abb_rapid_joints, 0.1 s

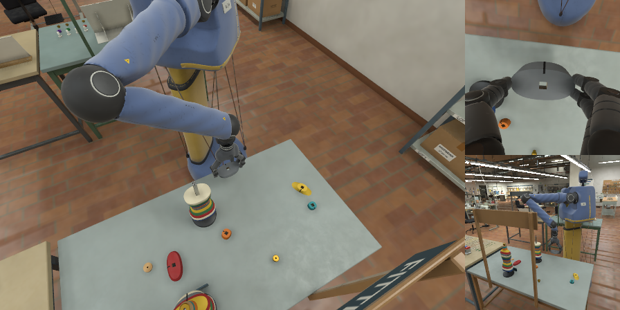R joints 11 97 -61 134 -46 -27 73, 284 -539 120, 0 -1 -100, 70 71 0, 111, tips 0 -68 177, 15 65 178, -15 65 178. Torso joints 895. Base. Camera 476 -1096 1076, -16 55 -82, 96 27 -1
MoveAbsJ [10.8,96.8,-60.7,133.5,-45.6,-26.7,72.8], vmax, fine, tool0;
g_MoveTo 110.8;
Set_thumb [0.0,-68.1,177.2];
Set_index [15.2,65.3,178.3];
Set_middle [-15.2,65.1,178.3];
Set_torso [894.6];
Set_base [0.0,0.0,0.0];

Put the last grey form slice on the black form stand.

MoveAbsJ [13.6,103.8,-60.9,137.0,-45.6,-21.8,74.1], vmax, fine, tool0;
g_MoveTo 96.3;
Set_thumb [0.0,-39.8,176.5];
Set_index [15.2,42.3,178.3];
Set_middle [-15.2,42.6,178.3];
